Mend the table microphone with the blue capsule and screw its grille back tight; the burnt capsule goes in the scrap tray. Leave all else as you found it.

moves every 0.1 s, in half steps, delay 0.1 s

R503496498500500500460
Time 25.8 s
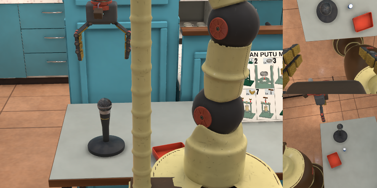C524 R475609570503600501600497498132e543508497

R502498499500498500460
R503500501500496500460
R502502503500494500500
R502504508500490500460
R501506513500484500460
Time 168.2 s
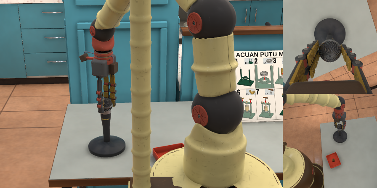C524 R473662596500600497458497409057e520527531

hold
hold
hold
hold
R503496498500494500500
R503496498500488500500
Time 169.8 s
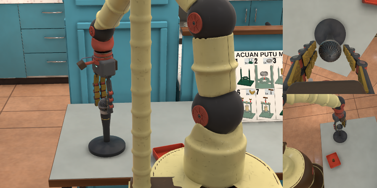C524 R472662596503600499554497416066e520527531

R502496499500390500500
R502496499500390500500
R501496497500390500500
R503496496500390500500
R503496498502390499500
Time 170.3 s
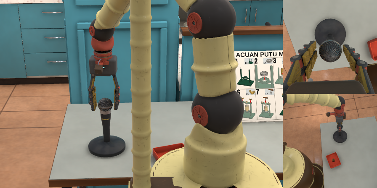C524 R471662596503600502599497510066e520527531

R502496499502390499500
R502496499500388500500
R503498498500388500500
R503498498500390500500
R503496496502390499500
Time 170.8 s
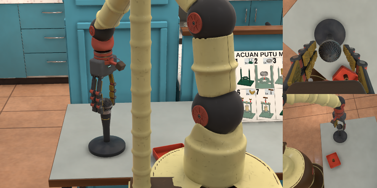C524 R471662596500600504545497589066e520527531

R502496499502390499500
R502496499500390500500
R502496499500390500500
R502496499500390500500
R503496496500390500500
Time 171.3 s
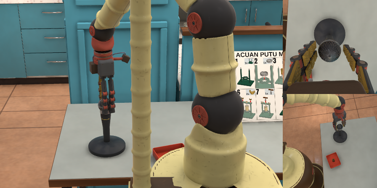C524 R472662596497600502450497586066e520527531

R501496497500392500500
R501496497502400499500
R502496499502410499500
R503496498500424500500
R503496498500436500500
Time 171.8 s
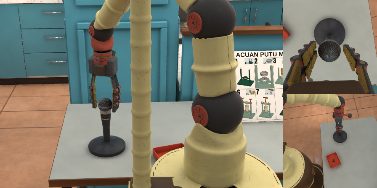C524 R472662595497600500401497515066e520527531

R502498499500448500500
R501498497500460500500
R501496497500474500500
R503494496501484502500
R503496496501492502500
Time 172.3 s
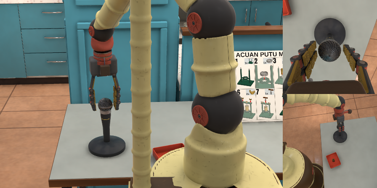C524 R472662596498600498402497478066e520527531

hold
hold
R502496499
R502496499500500500476
hold
